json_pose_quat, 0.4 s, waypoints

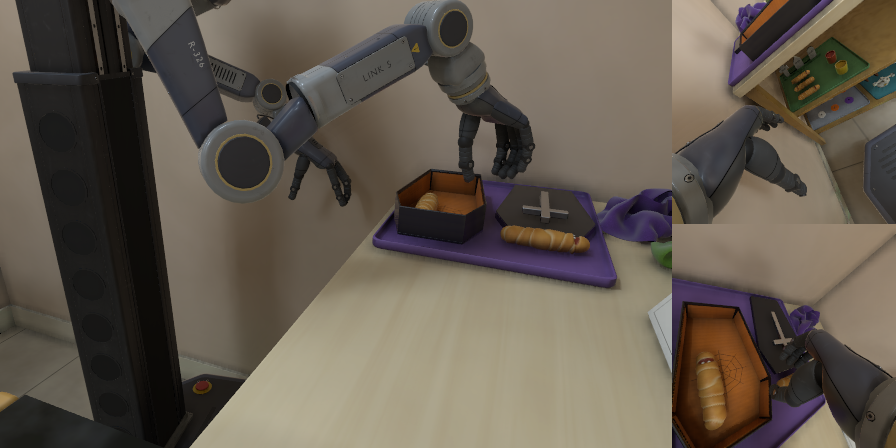R 524 37 907, 4 3 -100, 82 57 5, 42, tips 15 18 125, 21 76 126, 4 75 126, -12 75 121, -28 78 109. L 209 260 762, 0 0 -100, -100 9 0, 96, tips 15 12 123, 21 -106 124, 4 -106 125, -13 -107 122, -28 -104 102. Base. Camera 423 -705 1102, -16 91 -38, 98 18 2
{"right": {"position": [0.524, 0.037, 0.907], "rotation": [0.010, 0.466, 0.885, 0.021], "gripper": 0.042, "thumb": [0.015, 0.018, 0.125], "index": [0.021, 0.076, 0.126], "middle": [0.004, 0.075, 0.126], "ring": [-0.012, 0.075, 0.121], "little": [-0.028, 0.078, 0.109]}, "left": {"position": [0.209, 0.260, 0.762], "rotation": [0.001, 0.676, -0.737, -0.001], "gripper": 0.096, "thumb": [0.015, 0.012, 0.123], "index": [0.021, -0.106, 0.124], "middle": [0.004, -0.106, 0.125], "ring": [-0.013, -0.107, 0.122], "little": [-0.028, -0.104, 0.102]}, "base": [0.000, 0.000, 0.000]}

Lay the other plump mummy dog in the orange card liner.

{"right": {"position": [0.578, 0.006, 0.890], "rotation": [0.013, 0.247, 0.966, 0.072], "gripper": 0.043, "thumb": [0.015, 0.018, 0.124], "index": [0.021, 0.075, 0.126], "middle": [0.004, 0.074, 0.125]}}
